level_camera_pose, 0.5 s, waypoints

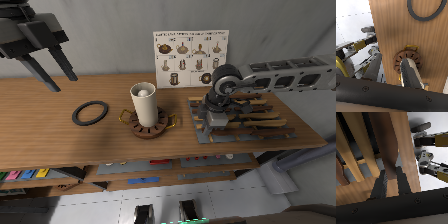R 144 365 240, 0 100 -3, 0 -3 -100, 20. L -256 155 241, 4 100 -5, 27 4 96, 40. Base. Head -5 48. Camera 429, 0 74 67, 100 0 0
R536591310500600497500497400020 L436539310504600495527504596040 B500500500 E500500

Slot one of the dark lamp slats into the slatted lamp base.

R538586314500598481467482407000 L448538311515598489493512599040
